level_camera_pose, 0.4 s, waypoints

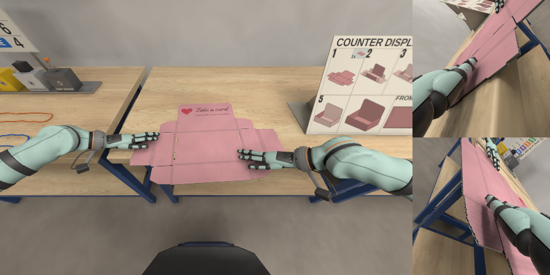R 182 419 199, -14 99 9, -88 -17 45, 26, tips 46 87 63, 23 121 81, 3 131 83. L -245 428 279, 27 95 15, -86 31 -41, 24, tips 46 -87 63, 22 -119 83, 4 -129 86. Base. Head 0 37. Camera 1253, 0 78 62, 100 0 0
R546605300486599509412483545026t500500500i500500500m500500500 L439607320527595515414531459024t500500500i500500500m500500500 B500500500 E500500

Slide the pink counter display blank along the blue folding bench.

R546595299489599508411486543017i500496504m505489511 L438597320523596514413527458015t499500500i500505505m499512511
